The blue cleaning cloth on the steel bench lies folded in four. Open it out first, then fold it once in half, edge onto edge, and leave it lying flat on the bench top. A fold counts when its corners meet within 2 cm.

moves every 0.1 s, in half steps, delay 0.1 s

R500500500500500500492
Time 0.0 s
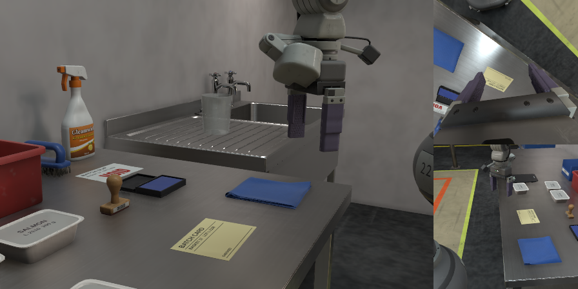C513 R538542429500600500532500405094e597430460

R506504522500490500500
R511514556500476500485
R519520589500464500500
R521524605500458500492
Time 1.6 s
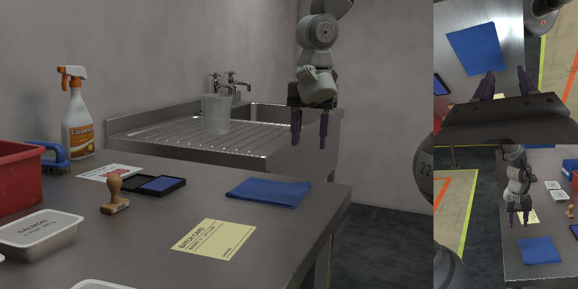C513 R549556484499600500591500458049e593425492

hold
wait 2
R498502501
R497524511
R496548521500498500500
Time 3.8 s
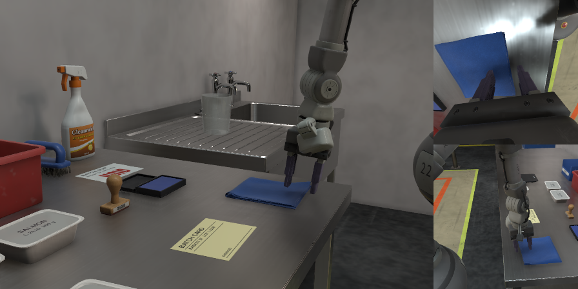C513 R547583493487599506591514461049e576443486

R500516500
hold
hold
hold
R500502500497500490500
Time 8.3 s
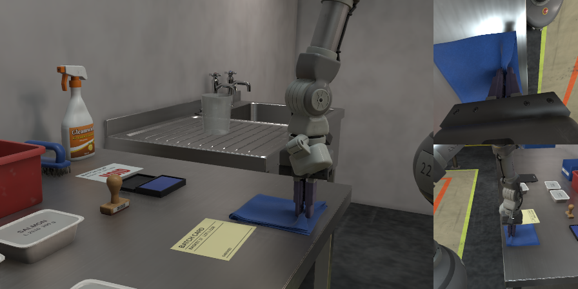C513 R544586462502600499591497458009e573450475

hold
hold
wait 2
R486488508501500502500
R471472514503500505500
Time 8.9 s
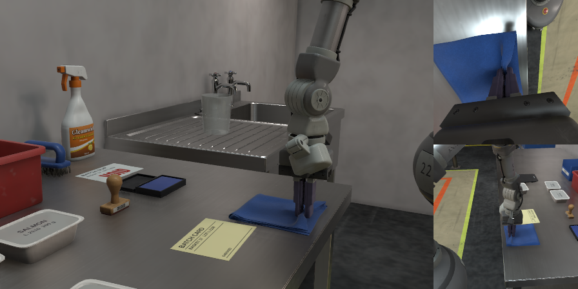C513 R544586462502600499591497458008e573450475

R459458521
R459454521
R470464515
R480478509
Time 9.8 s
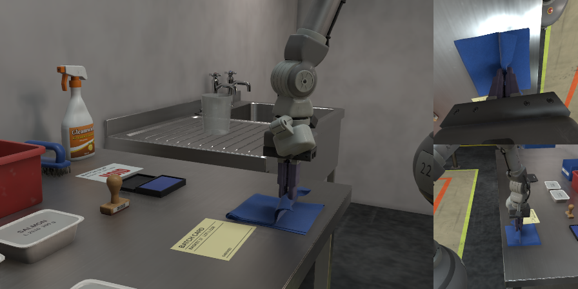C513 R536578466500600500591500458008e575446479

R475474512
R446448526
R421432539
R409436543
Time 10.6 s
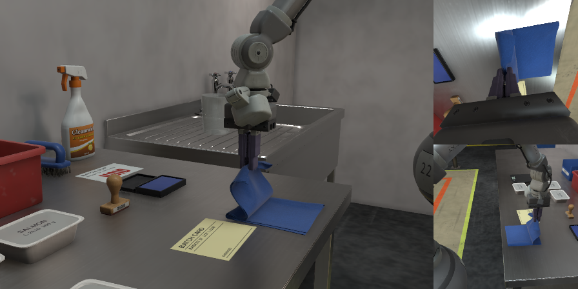C513 R514566475501600500591499458008e574446488

R404548546
R411560542
R426562536
R443556528
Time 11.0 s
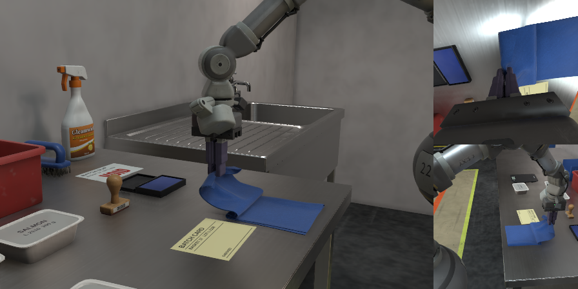C513 R498573483501600500591499458008e565461492

R455548521
R462544517
R463542516
R468538516
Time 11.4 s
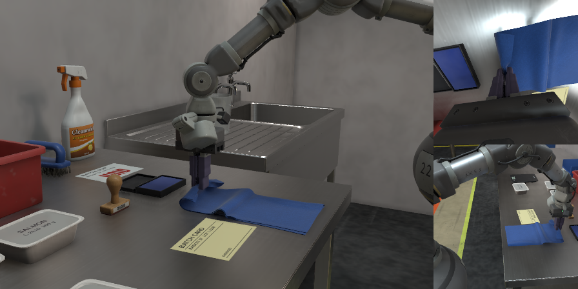C513 R490581487501600500591499458008e560475493

R478526510
hold
hold
R500500500
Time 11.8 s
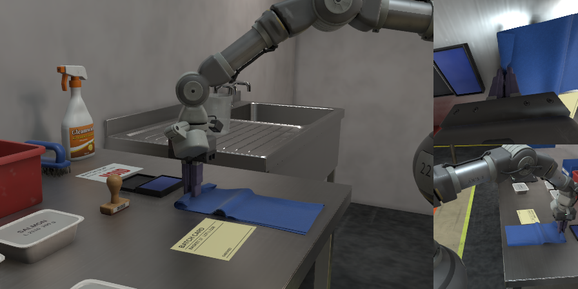C513 R487586488500600500591500458008e559483494

hold
hold
R500500500500500500518
hold
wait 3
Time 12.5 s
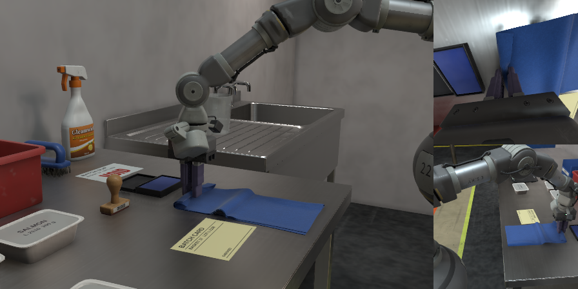C513 R486586489500600500591500458025e559483494

hold
R502484499
R504458495
R512442489500508500500
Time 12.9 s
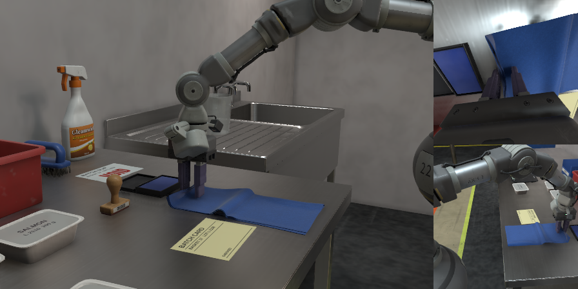C513 R487585488500600500591500458026e559483494

R521440481500520500500
R531454470500534500503
R539466464500544500500
R545474458499548498505
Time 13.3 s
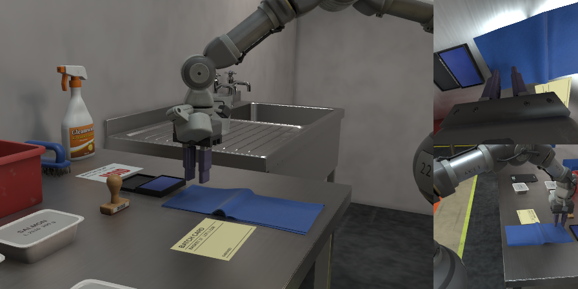C513 R490576485500600500585500447026e561473492

R549478456499548498500
R548482454500548500506
R549486456500548500500
R548488454500548500500
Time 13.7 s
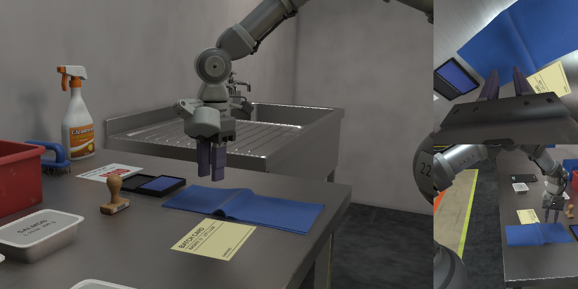C513 R498572478500600500566500425032e564463487

R549488456500548500500
R548490454499548498504
R548494454501548497500
R548496454502548499500
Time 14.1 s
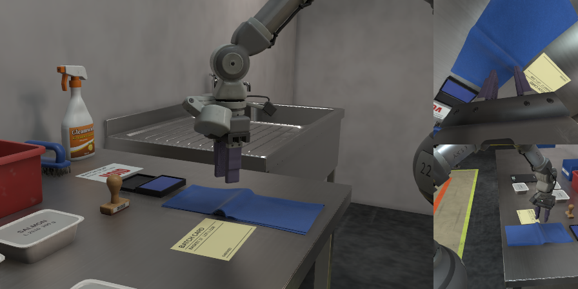C513 R506571470500600500542500409036e568456480

R549500456502548499500
R549502456500548500503
R549506456500548500500
R546508455500548500500
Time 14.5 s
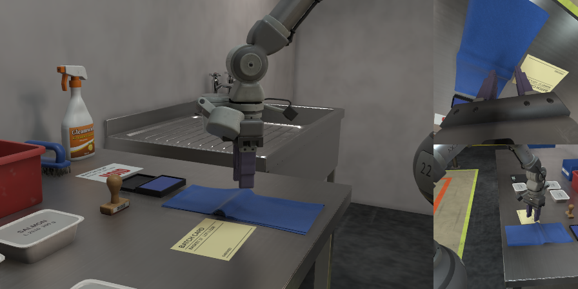C513 R514571463500600500515500401039e572452472

R548510454500548500500
R548512454500548500503
R549514456500548500500
R549514456500548500500
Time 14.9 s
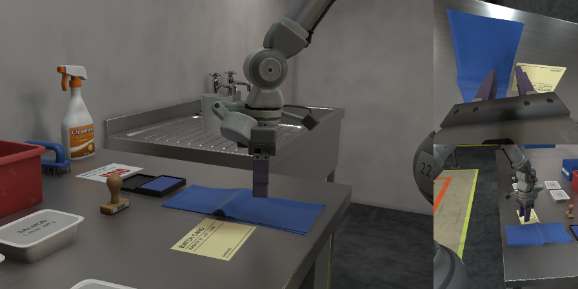C513 R522573455500600500487500401042e576450465

R548516454500548500500
R539514464500540500500
R525510476500526500500
R512504489500512500503
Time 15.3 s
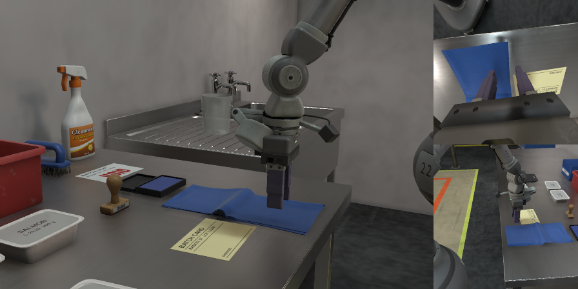C513 R529575448500600500461500408042e580449457

hold
hold
hold
hold
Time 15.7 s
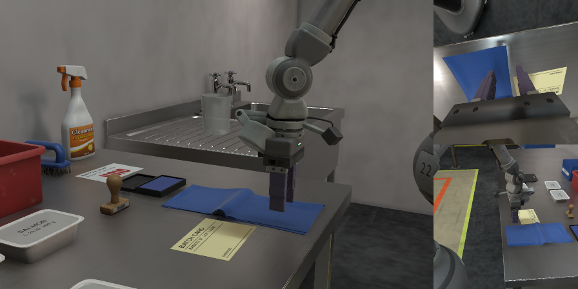C513 R530576447500600500458500409045e580449456

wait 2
R496522505498500501494
R492542509498502501493
R488552511
R489546509498500501500
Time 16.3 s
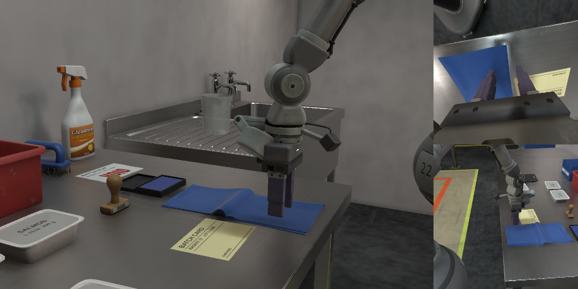C513 R529580448500600499458499409045e579451456

R495534503
R499526503498500501500
R501516502498500501500
hold
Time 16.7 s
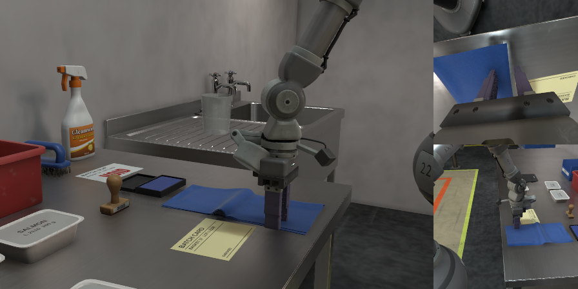C513 R528586449499600499458498409038e575456457

R500502500
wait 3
R502500503500500500494
R503500505500500500487
R505500509
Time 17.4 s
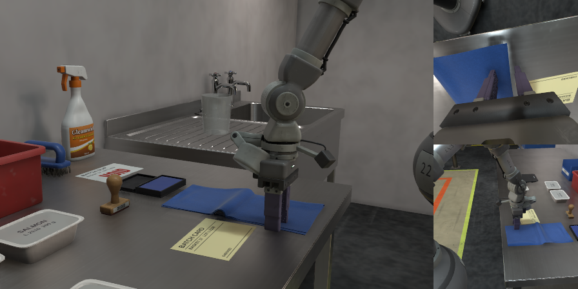C513 R528586449499600498458498409038e575457457

R505500509498500501481
R505500509
R505500509500500500492
R505500509
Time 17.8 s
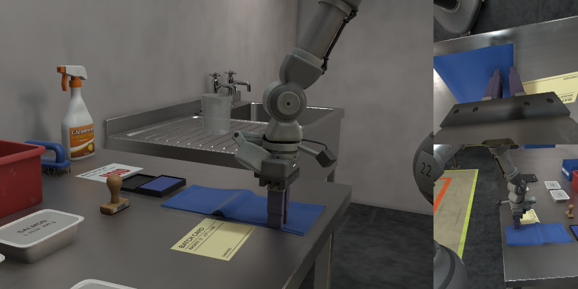C513 R529586450499600498458498409019e574456458

R504500507500500500496
R505500509
R503502510500500500504
hold
